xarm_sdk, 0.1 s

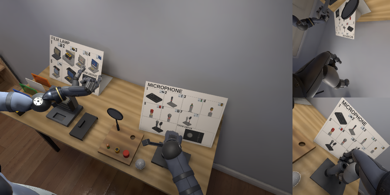R 516 -189 943, 0 1 -100, 99 17 0, 26, tips 14 25 124, 24 66 125, 7 67 125, -10 41 57, -22 41 51. L 558 199 1221, 95 0 31, -12 92 36, 39, tips 16 -10 124, 15 -84 125, 6 -43 74, -10 -40 66, -22 -40 59. Camera 136 -241 1776, 57 25 -78, 41 -91 1
right.set_servo_cartesian([515.8, -189.3, 943.0, 179.9, -0.4, 99.7])
right.set_gripper_position(234)
right.move_thumb(14.4, 24.9, 124.1)
right.move_index(24.4, 65.9, 125.4)
right.move_middle(6.6, 66.9, 125.1)
right.move_ring(-10.1, 41.4, 56.6)
right.move_little(-21.7, 41.3, 51.1)
left.set_servo_cartesian([558.1, 199.3, 1221.4, 49.8, 61.6, 53.5])
left.set_gripper_position(343)
left.move_thumb(15.5, -9.8, 124.3)
left.move_index(14.8, -83.8, 124.9)
left.move_middle(6.4, -43.2, 73.9)
left.move_ring(-9.8, -39.9, 65.7)
left.move_little(-21.8, -39.6, 59.4)

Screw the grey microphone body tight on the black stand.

right.set_servo_cartesian([516.7, -189.5, 942.9, 179.9, 0.1, 72.7])
right.set_gripper_position(103)
right.move_thumb(17.2, 51.5, 116.0)
right.move_index(21.9, 52.2, 121.2)
right.move_middle(6.1, 53.8, 119.9)
right.move_ring(-10.1, 43.3, 55.6)
right.move_little(-21.4, 41.4, 50.8)
left.set_servo_cartesian([558.2, 199.5, 1221.4, 49.8, 61.6, 53.4])
left.set_gripper_position(342)
left.move_thumb(15.8, -9.7, 124.3)
left.move_index(14.8, -83.7, 124.9)
left.move_middle(6.4, -43.2, 74.0)
left.move_ring(-9.8, -40.4, 65.6)
left.move_little(-21.6, -39.6, 59.5)
